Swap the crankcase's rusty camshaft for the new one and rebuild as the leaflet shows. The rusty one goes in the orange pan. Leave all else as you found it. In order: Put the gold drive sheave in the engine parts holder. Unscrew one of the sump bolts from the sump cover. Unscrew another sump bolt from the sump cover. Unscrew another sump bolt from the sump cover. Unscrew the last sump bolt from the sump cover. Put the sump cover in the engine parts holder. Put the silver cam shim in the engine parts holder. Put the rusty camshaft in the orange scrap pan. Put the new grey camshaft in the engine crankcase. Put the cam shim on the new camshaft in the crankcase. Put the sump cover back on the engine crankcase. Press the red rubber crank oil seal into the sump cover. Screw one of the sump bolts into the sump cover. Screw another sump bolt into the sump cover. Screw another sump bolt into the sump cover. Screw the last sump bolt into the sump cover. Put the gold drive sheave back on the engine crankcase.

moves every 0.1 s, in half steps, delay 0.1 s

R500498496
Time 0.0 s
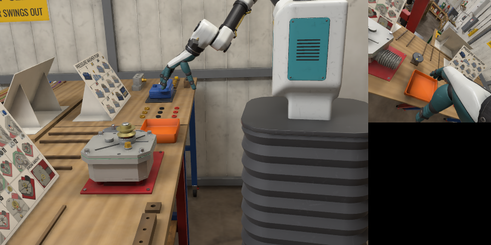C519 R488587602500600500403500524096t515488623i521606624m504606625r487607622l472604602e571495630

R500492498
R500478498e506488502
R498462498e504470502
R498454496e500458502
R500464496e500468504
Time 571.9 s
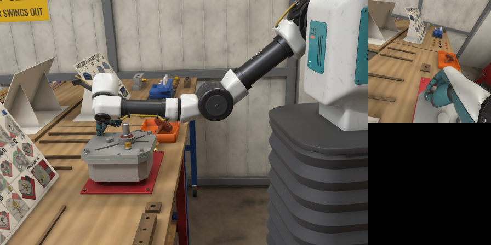C519 R425608547461591513531500595001t514536624i516558625m507545563r490543556l478542551e515575509

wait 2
R502496499500500500500t503516494i503485494
Rt501508498i501493498
Rt500499500i500501500
R503496501500492500500t500498500i499502500
R503496501500478500500t500496500i499504500
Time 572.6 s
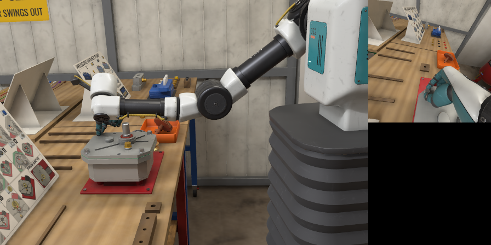C519 R425608547462592513531500595003t514534624i516560625m507545563r490543556l478542551e515575509

R504498503499452498500t501494500i500506500m500499503r500499502l500499502
R504496505500426496500t501494500i499504500m500500504r500499504l500499503
R503496505502406490500t501496500i500502500m500500506r500499505l500499504
R500494504504394485500m499500506r500499506l501499505
R496494502509388478500t500501500m499500506r500499505
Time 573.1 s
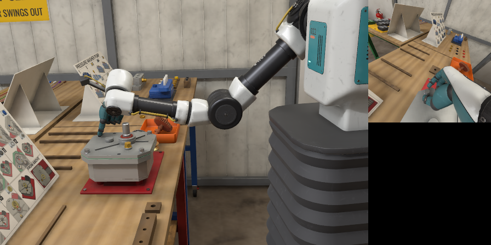C519 R425608548463593495487500599012t515528624i515565625m507545567r490542560l478541554e524584515

R493494499518386473500t500501500m500499505r500499504l501499503
R492494497527388474500l500499502
R495492494533390475500
R498494492540390481500r500500501
R500494491543390488500
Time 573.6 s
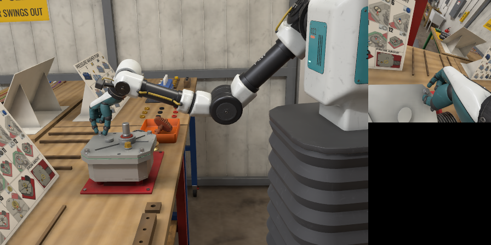C519 R424608548494599491412499548011t515528624i515565625m507543574r490540565l479539559e525584528

R505496491546386498500
R507496492545386505500
R510498493539386512500
R510498497532386516500
R509498500521388516500
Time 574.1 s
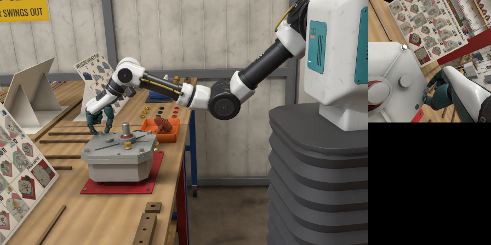C519 R425608547486596524414500449011t515528624i515565625m507543574r490540566l478539559e526582536

R508500503512390516500
R506498504505404511500
R506496504501420506500
R504494500499448503500
hold
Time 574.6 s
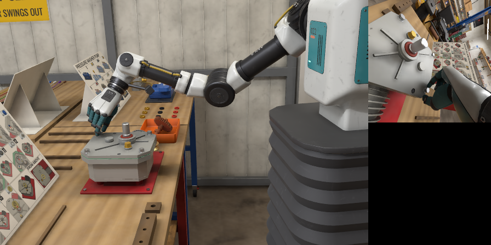C519 R425608548462592512471501404011t515528624i515565625m507543574r490540566l478539559e522574544

hold
R504496498500500500500
hold
hold
R504496498500502500500t500505500i500495500
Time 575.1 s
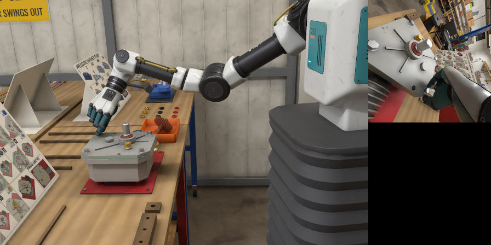C519 R425608548460591507482500402011t515528624i515565625m507543574r490540566l478539559e520571545

hold
R504496498500504500500t499505500i500495500
Rt499505500i500496500
R502496499500504500500t500504500i500499500
R504496498500504500500t500505500
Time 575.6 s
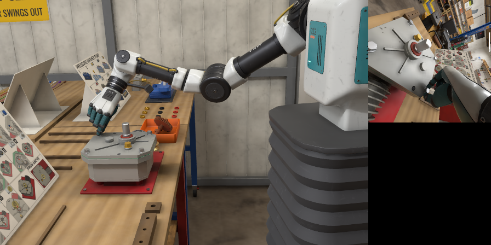C519 R425608548460591508480500402002t515535625i515561626m507543574r490540566l478539559e521572545

R504496498500508500500t501504499i501493498
R503496496500514500500t501509497i502486496m500500497r500500497l501500498
R500498496501538497500t502515494i504480493
R500496496500562496500t502516494m500500497r500500497l501500497
R499496494496588491500m500500497r500500497
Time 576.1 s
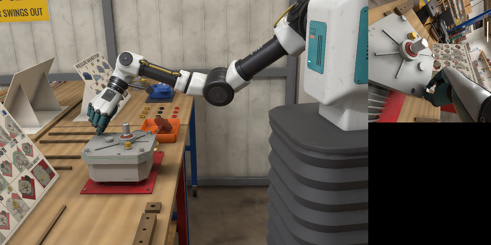C519 R425608548464592515463500407000t515537624i517558626m507544571r490540564l479539557e523575544

R497496495489602487500t502514495i501484494m500500497r500500497l500500498
R496496497481610483500t504513495m500500497r500500497l500500498
R494496501472614484500m500500497r500500497l500500498
R495496504465616488500t506514495m500500497l500501498
R499496507459616493500m500500497r500501497l500501498
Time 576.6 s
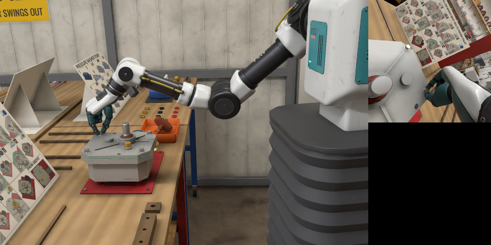C519 R424608547493598519405500469000t513538624i517557626m507544567r491540559l479539554e525582534

R502496508456612501500
R505498506456612510500m500501498r499501498l500501498
R507498505460610517500
R510498502465610524500
R511500499473610526500t502517494m500500499r500502499l500501500
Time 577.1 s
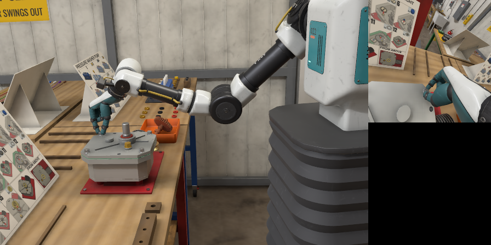C519 R425608548487598486425500566000t516536624i516558626m507545564r490541556l478541551e526585526

R509500496482612527500
R508500494488614526500
R505498491496610520500
R502498490500600513500
R501496493501578506500
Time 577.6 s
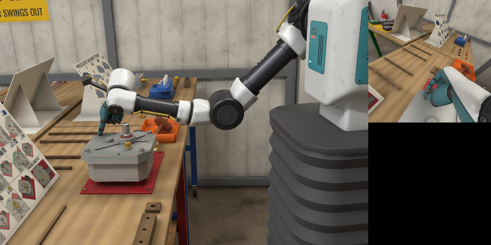C519 R425608548461592500499500600001t516536625i516558626m507545563r490543556l478542551e523584515

R502496495501554502500
R501496497500528500500
hold
hold
Rt502517494i503484494
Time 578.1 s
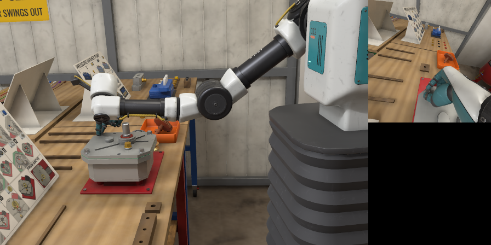C519 R425608547462591513531499595001t515536625i516558626m507545563r490543556l478542551e515575509

R502496499500500500500t501508497i501492497
Rt500499500i499500500
R502496499500492500500t500498500i499502500
R502498499500478500500t500496500i499504500
R504498503499452498500t500493499i499508499m500499503r500498502l500499502
R504496505498426496500m500500504r500499504
R503496507500404491500t500496500i500504500m499500507r500499506l500499504
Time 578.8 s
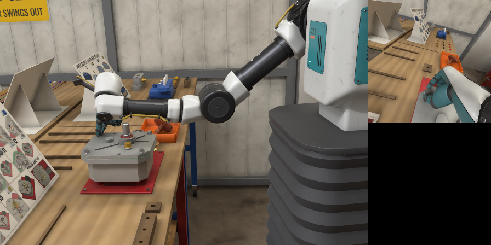C519 R425608547461592507518500598008t515531624i515562626m507544563r490543556l478542552e518579510

R498494505504392485500t500499500i501500500m499500506r500499506l500499505
R495494503511388477500t500501500i500499500m500500506r500499505
R493494499518388473500m500500504r500499504l501499504
R493492495527388474500
R495492494533390475500
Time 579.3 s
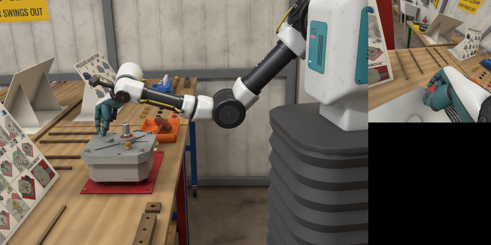C519 R425608548485598485429500571012t515528624i515566625m506544573r490540565l479540559e525585526

R498494492540388481500
R500496491543390488500
R505496491546388498500
R507496492545386505500m500500501
R511498495539386512500
